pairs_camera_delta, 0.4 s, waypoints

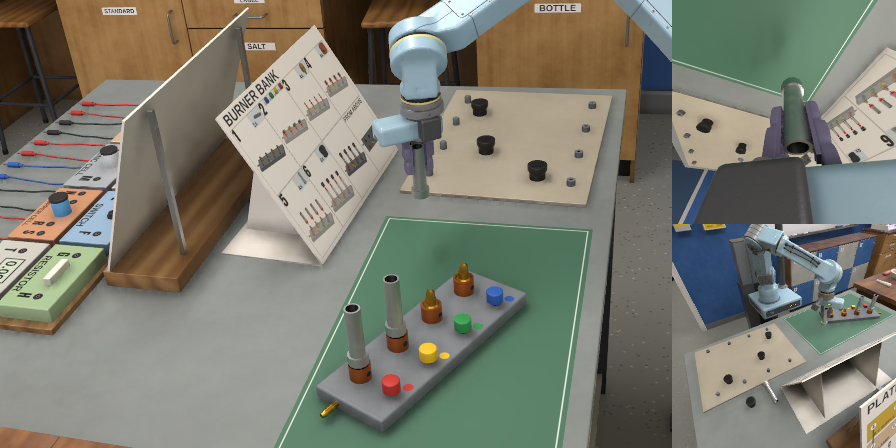R 144 -99 1491, 11 85 52, -96 23 -18, 21. Base. Camera 860, -11 -85 -52

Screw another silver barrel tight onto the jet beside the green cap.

position x=-6 y=+41 z=-68 rotation rx=-3.1 ry=-21.5 rz=-13.5 grip=-9
